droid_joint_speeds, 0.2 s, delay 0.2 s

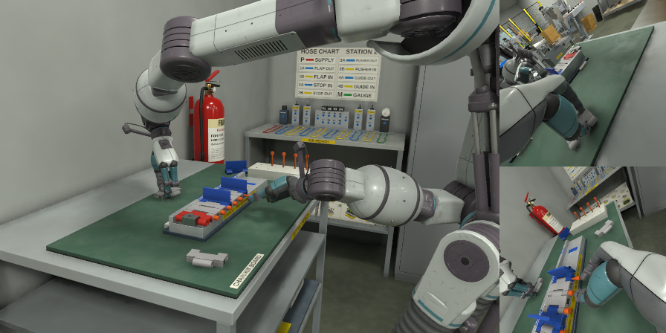R joints 14 4 -69 110 -53 -85 153, 435 221 63, 72 55 -42, 50 -83 -24, 12, tips 21 35 153, 23 81 155, 9 54 93. L joints 90 31 -112 49 110 -99 -168, 708 375 34, 0 0 -100, 100 -6 0, 11, tips 21 -36 153, 23 -79 155, 8 -54 93. Torso joints 552. Base. Camera -385 861 424, 78 -58 -25, -59 -80 2

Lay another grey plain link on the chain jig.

[0.03, -0.04, 0.01, -0.07, 0.02, 0.01, 0.00, 0.90, 0.000, 0.000, 0.000, 0.000, 0.000, 0.000, 0.000, 0.000, 0.000, 0.02, 0.01, 0.00, 0.02, 0.00, -0.02, 0.00, 1.00, -0.001, -0.011, 0.000, 0.000, 0.010, 0.000, 0.000, 0.002, -0.005, 0.002, 0.000, 0.000, 0.00]
